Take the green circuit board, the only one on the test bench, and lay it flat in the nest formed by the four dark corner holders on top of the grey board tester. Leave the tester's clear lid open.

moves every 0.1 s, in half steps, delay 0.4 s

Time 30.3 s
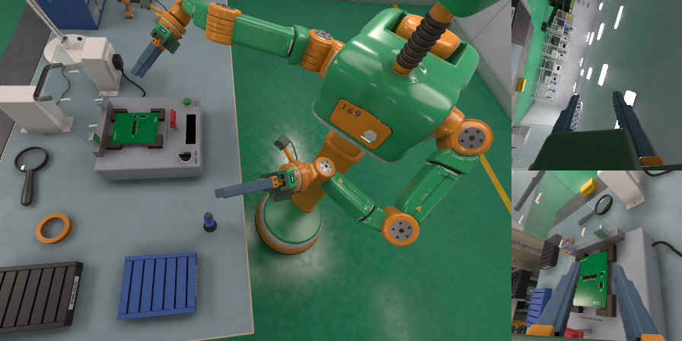C562 R429638392441551438494574567040e491592389 L491617299407482467529410467040e589633288

R504500501
hold
hold
hold
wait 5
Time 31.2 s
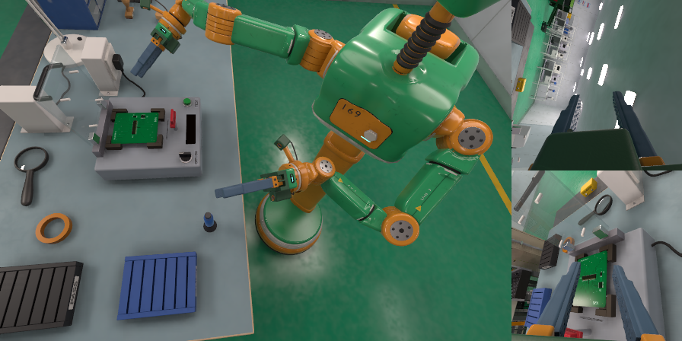C562 R429638393441551438494574567040e491592389 L491617299407482467529410467040e589633288

hold
hold
hold
hold
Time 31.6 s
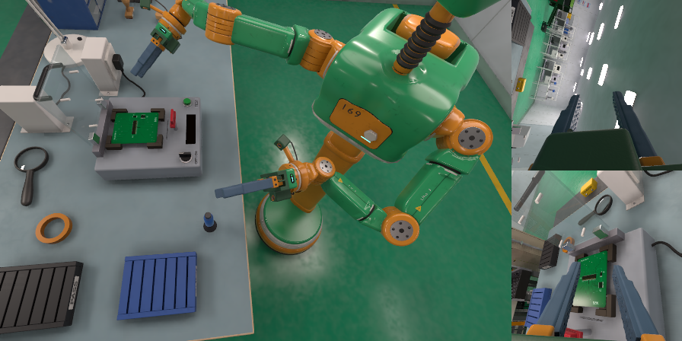C562 R429638392441551438494574567040e491592389 L491617299407482467529410467040e589633288

done
